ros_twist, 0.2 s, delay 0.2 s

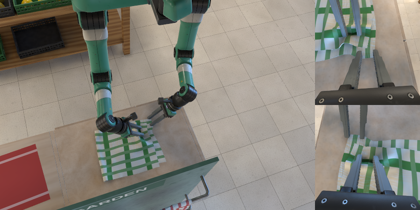R 306 -85 1156, -3 61 -79, 100 5 0, 26. L 266 -20 1156, 4 -64 -77, -100 -6 -1, 26. Base. Camera 810 -250 2488, -41 19 -89, 27 96 8

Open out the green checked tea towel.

right_twist: {linear: {x: 0.079, y: 0.045, z: 0.084}, angular: {x: 0.00, y: -0.02, z: -0.02}}
right_gripper: {position: 0.026}
left_twist: {linear: {x: 0.000, y: 0.000, z: 0.000}, angular: {x: 0.00, y: 0.00, z: 0.00}}
left_gripper: {position: 0.026}
cmd_vel: {linear: {x: 0.000, y: 0.000}, angular: {z: 0.00}}
